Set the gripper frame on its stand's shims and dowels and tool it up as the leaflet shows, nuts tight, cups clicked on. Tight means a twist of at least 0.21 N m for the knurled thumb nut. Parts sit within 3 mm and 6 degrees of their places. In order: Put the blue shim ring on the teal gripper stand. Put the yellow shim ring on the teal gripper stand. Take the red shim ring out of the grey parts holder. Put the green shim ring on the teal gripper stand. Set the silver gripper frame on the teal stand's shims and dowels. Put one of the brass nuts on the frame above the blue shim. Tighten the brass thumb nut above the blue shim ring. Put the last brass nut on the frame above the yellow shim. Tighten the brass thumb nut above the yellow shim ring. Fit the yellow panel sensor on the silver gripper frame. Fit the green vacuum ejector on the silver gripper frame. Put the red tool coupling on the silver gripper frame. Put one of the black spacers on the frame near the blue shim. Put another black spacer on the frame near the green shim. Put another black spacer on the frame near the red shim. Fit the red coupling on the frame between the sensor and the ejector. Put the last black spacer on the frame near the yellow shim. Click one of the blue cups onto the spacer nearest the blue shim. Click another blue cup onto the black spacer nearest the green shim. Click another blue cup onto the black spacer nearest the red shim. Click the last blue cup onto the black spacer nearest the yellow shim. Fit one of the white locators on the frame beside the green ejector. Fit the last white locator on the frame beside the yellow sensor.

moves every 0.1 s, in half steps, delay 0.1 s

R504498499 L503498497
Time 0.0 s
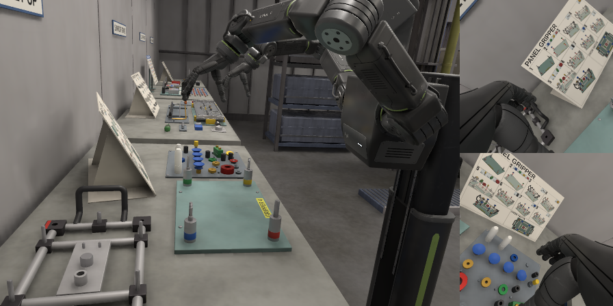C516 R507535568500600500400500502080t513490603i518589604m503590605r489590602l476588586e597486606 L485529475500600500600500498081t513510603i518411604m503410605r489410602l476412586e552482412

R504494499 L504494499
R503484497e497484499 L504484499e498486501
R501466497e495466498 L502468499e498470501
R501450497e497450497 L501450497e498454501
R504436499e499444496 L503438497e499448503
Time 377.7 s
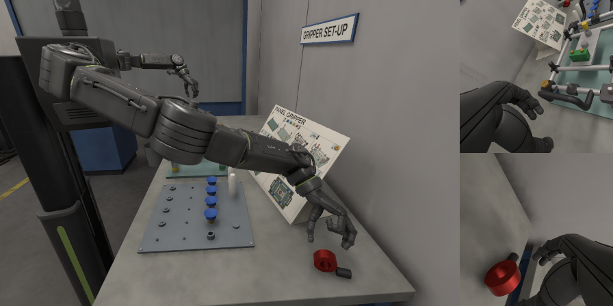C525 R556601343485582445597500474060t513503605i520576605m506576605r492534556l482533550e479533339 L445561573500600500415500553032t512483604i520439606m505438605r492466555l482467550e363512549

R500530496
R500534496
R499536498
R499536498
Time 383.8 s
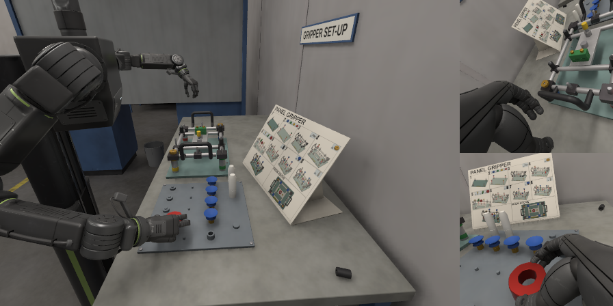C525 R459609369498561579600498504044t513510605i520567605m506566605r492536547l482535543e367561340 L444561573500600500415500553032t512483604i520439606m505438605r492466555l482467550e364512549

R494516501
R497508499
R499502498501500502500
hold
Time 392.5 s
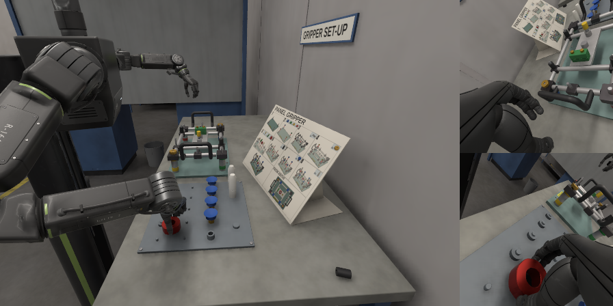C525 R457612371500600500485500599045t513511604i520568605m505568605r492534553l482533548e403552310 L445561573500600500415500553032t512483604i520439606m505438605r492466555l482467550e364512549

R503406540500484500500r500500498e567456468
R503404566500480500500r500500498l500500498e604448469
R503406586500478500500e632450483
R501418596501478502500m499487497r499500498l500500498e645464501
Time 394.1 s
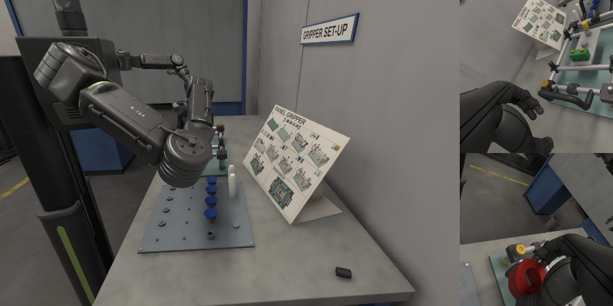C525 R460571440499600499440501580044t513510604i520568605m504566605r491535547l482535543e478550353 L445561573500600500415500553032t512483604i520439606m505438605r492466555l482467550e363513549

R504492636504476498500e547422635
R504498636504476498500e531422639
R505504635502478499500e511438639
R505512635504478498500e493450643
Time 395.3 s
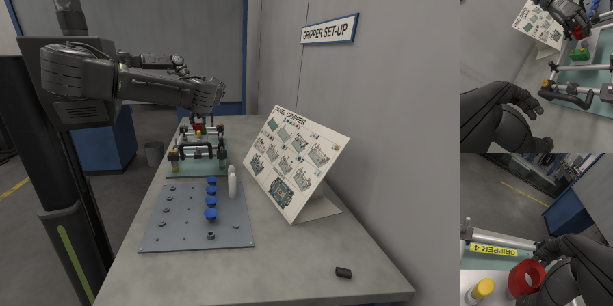C525 R463582499499600499416500554044t513510604i520568605m504566605r491536547l482535543e476532415 L445561573500600500415500553032t512483604i520439606m505438605r492466555l482467550e363512549

R499508498502498499500
hold
hold
hold
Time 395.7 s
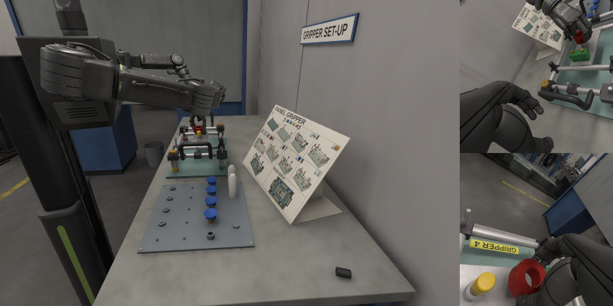C525 R463584499499600500415500553044t513510604i520568605m504566605r491536547l482535543e475533416 L445561573500600500415500553032t512483604i520439606m505438605r492466555l482467550e363512549

hold
hold
R498496496
hold
hold
R497496497
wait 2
R500504496
R502510495502500499500
R505516496
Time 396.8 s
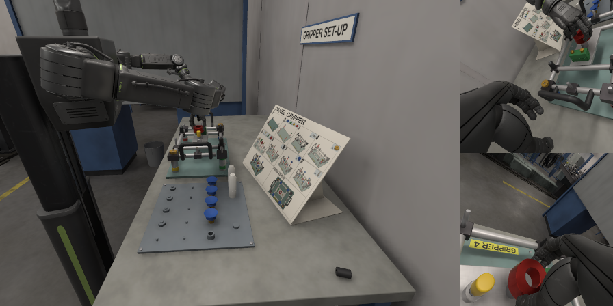C525 R463584499500600500415500553044t513510604i520568605m504566605r491536547l482535543e475533416 L445561573500600500415500553032t512483604i520439606m505438605r492466555l482467550e363512549

R505516496503500501500
R503516497
R500516496t501526495i497487499m501488497r500501500
R498518496
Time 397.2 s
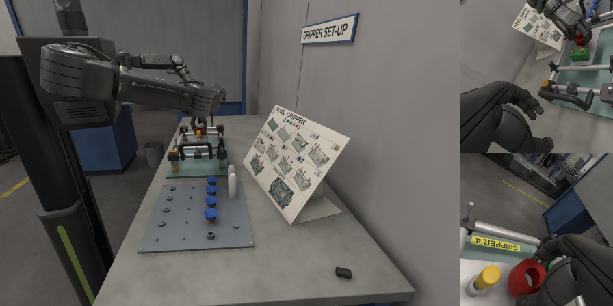C525 R464587499499600501415499553044t513510604i520568605m504566605r491536547l482535543e475535416 L445561573500600500415500553032t512483604i520439606m505438605r492466555l482467550e363512549

R498520496
R498522496
R498520496
R498512496
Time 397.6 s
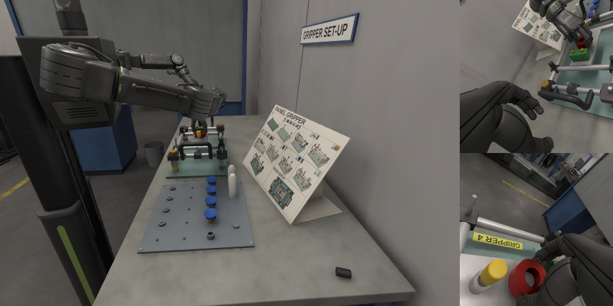C525 R464591499499600501415499553044t512510605i519568606m505567605r491536547l482535543e473537416 L445561573500600500415500553032t512483604i520439606m505438605r492466555l482467550e363512549

hold
hold
hold
Rt501513498i500493499m501493498
Rt501500500i500499500m500499500
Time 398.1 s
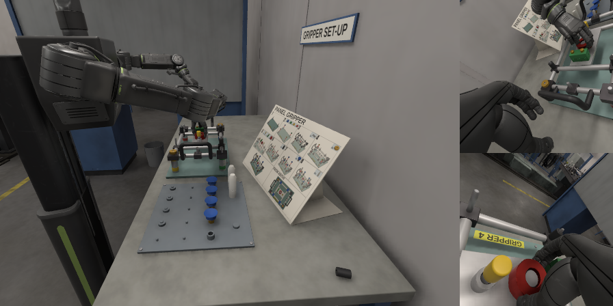C525 R464593499499600501415499553044t512510605i519568606m505567605r491536547l482535543e473538417 L445561573500600500415500553032t512483604i520439606m505438605r492466555l482467550e363512549

R498496496t500499500i500501500m500501500
Rt500499500i499502500m500501500
Rt500499500i499502500m500502500
R498498496t500498500i500503500m500503500
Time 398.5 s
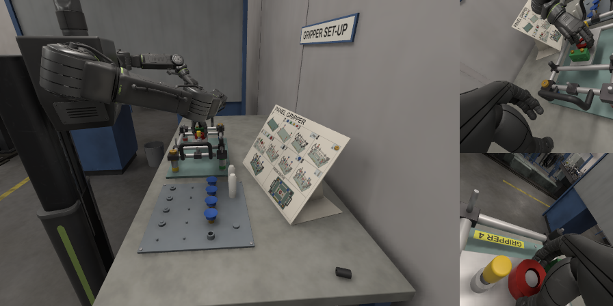C525 R464593499499600501415499553048t512508604i519569606m505569605r491536547l482535543e473538417 L445561573500600500415500553032t512483604i520439606m505438605r492466555l482467550e363512549

Rt500492500i501508500m500509500r500498502l500500502
Rt501493500i501507500m500507500r500499503l500499503
Rt501496500i501504500r500498506l501498505
Rr500500504l500499503
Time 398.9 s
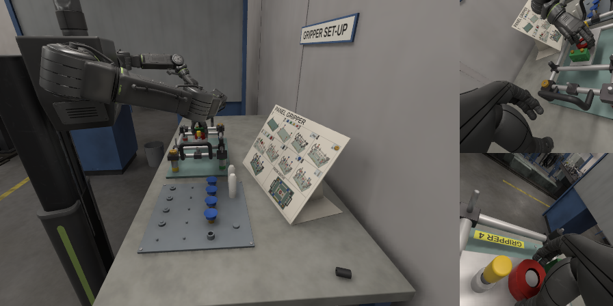C525 R464593499499600501415499553062t512502605i519577606m505576606r491535549l482534545e473538417 L445561573500600500415500553032t512483604i520439606m505438605r492466555l482467550e363512549

Rr500500502
R498496496r500500502l500500501
Rl501500501
hold
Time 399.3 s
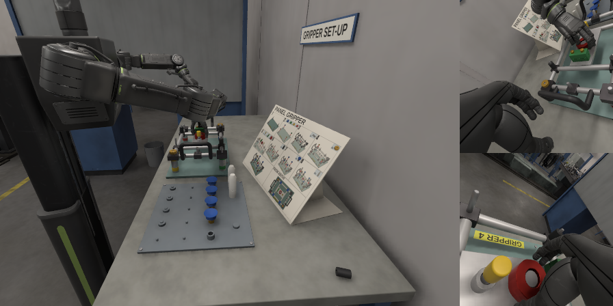C525 R464593499499600501415499553062t513502605i520577606m505577605r491534553l481533548e473538417 L445561573500600500415500553032t512483604i520439606m505438605r492466555l482467550e363512549

R498490496r500500502l500500501
R498482496l500500501
R501466493502504499500l500500501e516480491
R505448487505508498500
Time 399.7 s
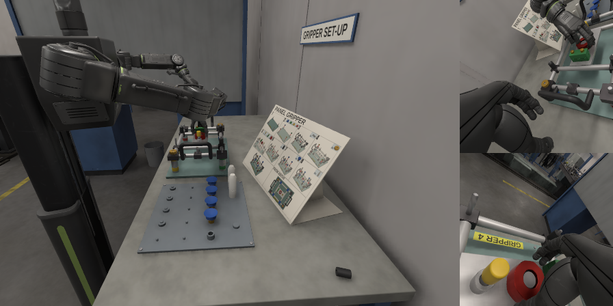C525 R464591499499600501415499553062t513502605i520577606m505577605r491534555l482533549e473537416 L445561573500600500415500553032t512483604i520439606m505438605r492466555l482467550e363512549

R516436467509514496500t500505500i500497500m500495500l501500501
R531430441513518494500t500511500i500491500m500489500
R545436414515520494500t500512500i500490500m500488500
R558448393516522493500t500511500i500491500m500488500e553478363
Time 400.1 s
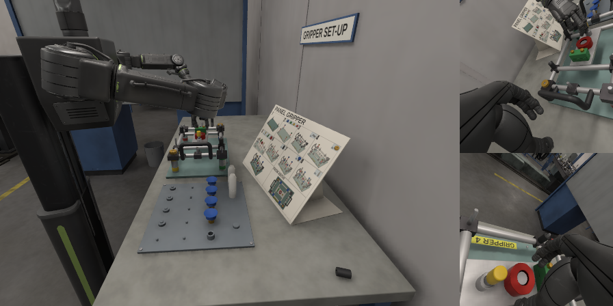C525 R468580493503600507420498560050t513508605i520571606m505570606r491534555l482533550e481533407 L445561573500600500415500553032t512483604i520439606m505438605r492466555l482467550e363513549

R564462382516524493500t500503500i500491500m500494500e541482351
R567474379514526492500t500502500i500494500m500496500
R568484376514526492500t500503500
R569490375513526490500t499500500i500498500
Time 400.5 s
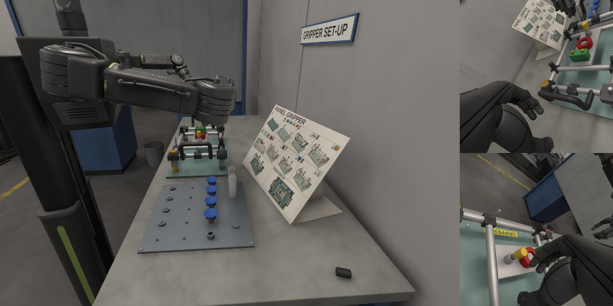C525 R479574474510598516429496571034t513515605i520562606m505561606r491534556l482533550e489529382 L445561573500600500415500553032t512483604i520439606m505438605r492466555l482467550e363513549

R569496375512526488500t500507499i500496499m500496499r500500499e485496358
R569502375511526486500t500502500i500500499m500500499r500499500e475494365
R569506375511526486500m500501500e465494371
R569508375511526486500e456494377
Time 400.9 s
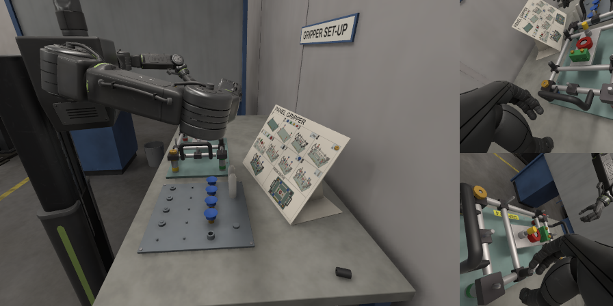C525 R492573453520596521441494581028t513519604i520559605m505559605r491534555l482533550e487528356 L445561573500600500415500553032t512483604i520439606m505438605r492466555l482467550e363513549

R569510375511526484500
R568512378508526483500
R568514378508526483500
R569516380508526483500
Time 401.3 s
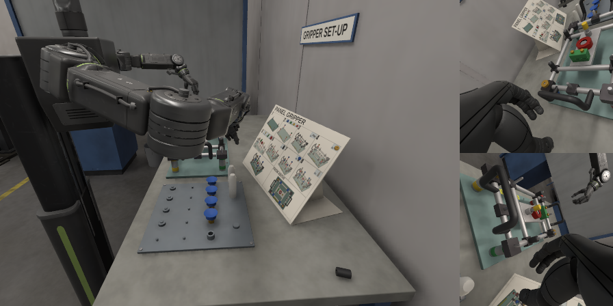C525 R504575432532592523454494588030t513518605i520561605m505561605r491533556l482533550e479527335 L445561573500600500415500553032t512483604i520439606m505438605r492466555l482467550e363513549

R568518378507526482500
R567520380505526482500
R567522380504526481500
R567522380504526481500e454484455
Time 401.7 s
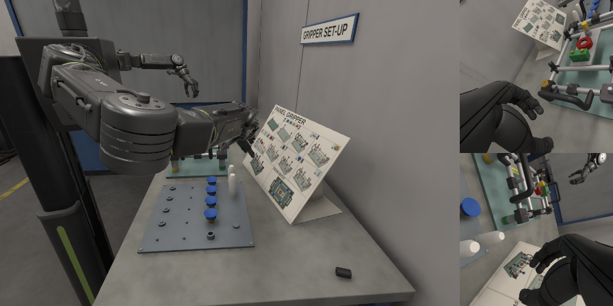C525 R517578411545587521467494594030t513518605i520561605m505561605r491533556l482533550e468526321 L445561573500600500415500553032t512483604i520439606m505438605r492466555l482467550e363513549

R567524380503526481500
R567526380503526481500
R567530380500528480500
R566530383500528480500
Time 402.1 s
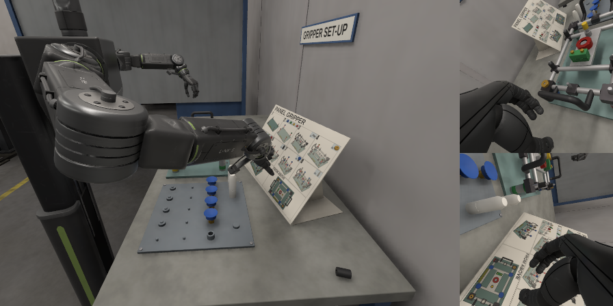C525 R529582391557581516482494598030t513518605i520561605m505561605r491533556l482533550e460524314 L445561573500600500415500553032t512483604i520439606m505438605r492466555l482467550e363512549

R566532383498526481500
R566534383498526481500
R567538385497526479500
R565540386496528480500
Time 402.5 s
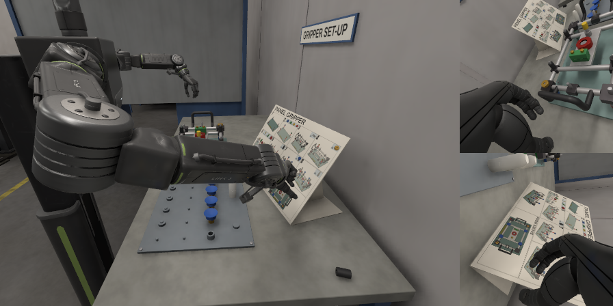C525 R542587370567574505497496600030t513518605i520561605m505561605r491533556l482533550e456526311 L445561573500600500415500553032t512483604i520439606m505438605r492466555l482467550e363512549

R566544388496528480500
R565548390494528481500
R562552398494526481500
R554556406493524484500e502584539
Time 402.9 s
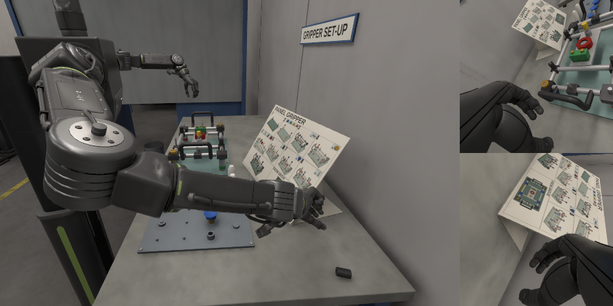C525 R554595350575565492512498599030t513518605i520561605m505561605r491533556l482533550e455533312 L445561573500600500415500553032t512483604i520439606m505438605r492466555l482467550e363512549

R543556424494522485500e502586545
R529556443495518489500e501578548
R517548464496514491500
R506538484
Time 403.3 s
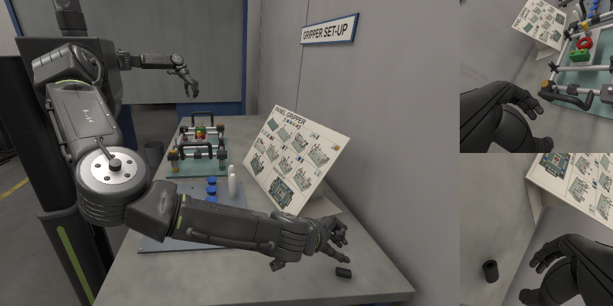C525 R563605336579558480525500597030t513518605i520561605m505561605r491533556l482533550e455549321 L445561573500600500415500553032t512483604i520439606m505438605r492466555l482467550e363512549

R500524496
hold
hold
hold
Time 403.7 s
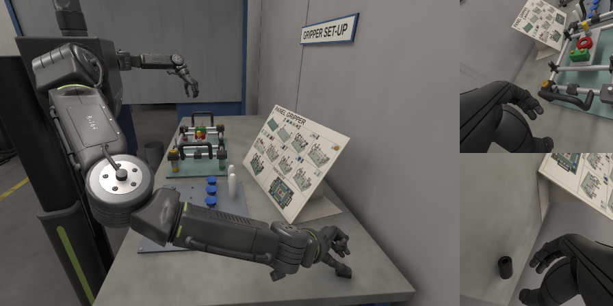C525 R563608336579557478526500596030t513518605i520561605m505561605r491533556l482533550e456552323 L445561573500600500415500553032t512483604i520439606m505438605r492466555l482467550e363512549

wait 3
R499498503
hold
R499500503
hold
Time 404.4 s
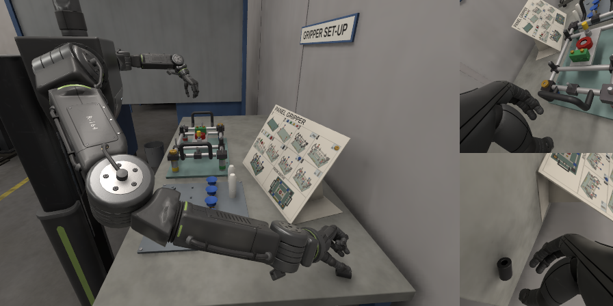C525 R563608336579557478526500596030t513518605i520561605m505561605r491533556l482533550e456552323 L445561573500600500415500553032t512483604i520439606m505438605r492466555l482467550e363512549

hold
R497498499
R497500499
R496508500
R496520502
R496530502
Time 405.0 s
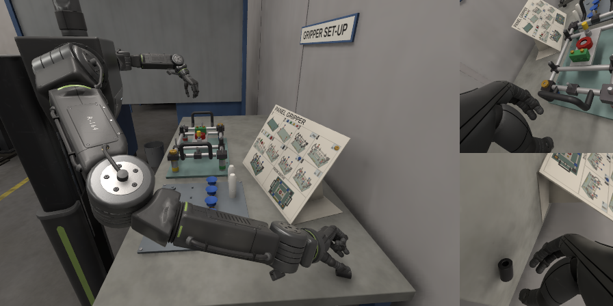C525 R563609336579557478526500596030t513518605i520561605m505561605r491533556l482533550e456552324 L445561573500600500415500553032t512483604i520439606m505438605r492466555l482467550e363512549

R496536502
R497536499
R497532499t500503500i500499501m500497500
R497522499499502498500t500505500i500496501m500495500
